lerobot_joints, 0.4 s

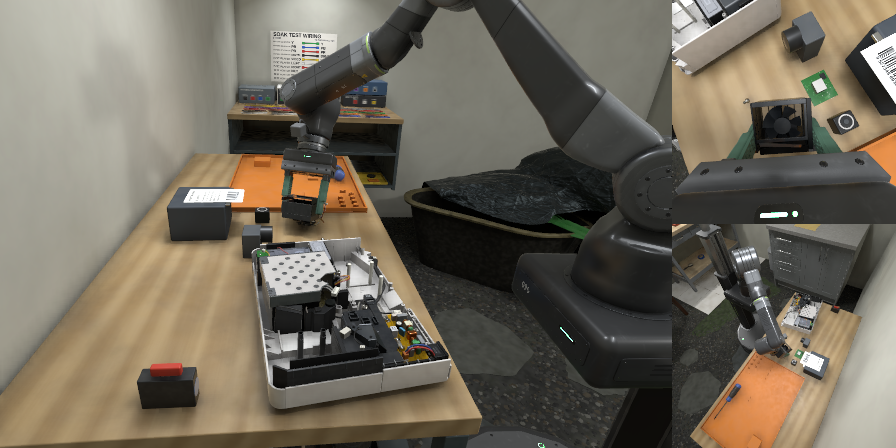R joints 34 59 59 28 73 -117, 578 -298 48, 15 45 -88, 95 -31 0, 67. Torso joints 490. Camera 566 523 379, -7 -91 -41, -100 6 5
{"j1.pos": 34.1, "j2.pos": 58.7, "j3.pos": 59.0, "j4.pos": 28.2, "j5.pos": 72.7, "j6.pos": -116.8, "grip.pos": 61, "t1.pos": 489.6}

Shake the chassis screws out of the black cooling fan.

{"j1.pos": 38.1, "j2.pos": 62.3, "j3.pos": 54.7, "j4.pos": 36.9, "j5.pos": 80.6, "j6.pos": -122.0, "grip.pos": 26, "t1.pos": 489.6}
